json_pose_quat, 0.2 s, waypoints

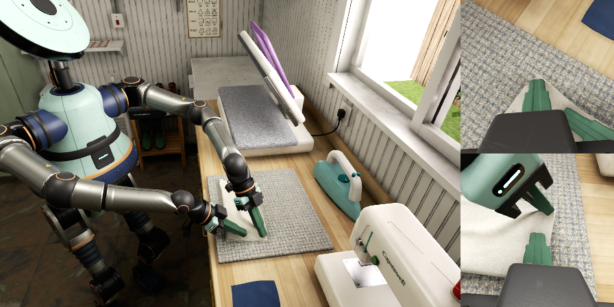R 658 98 928, 53 53 -66, 71 -71 -1, 0. L 708 134 929, 53 -8 -85, -14 -99 0, 0. Camera 988 -422 1662, -48 66 -58, 81 59 1
{"right": {"position": [0.658, 0.098, 0.928], "rotation": [0.160, -0.842, -0.347, -0.380], "gripper": 0.000}, "left": {"position": [0.708, 0.134, 0.929], "rotation": [0.021, 0.958, -0.068, 0.277], "gripper": 0.000}}

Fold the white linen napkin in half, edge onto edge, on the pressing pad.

{"right": {"position": [0.658, 0.098, 0.924], "rotation": [0.160, -0.844, -0.347, -0.377]}, "left": {"position": [0.719, 0.136, 0.927], "rotation": [0.020, 0.953, -0.064, 0.295]}}
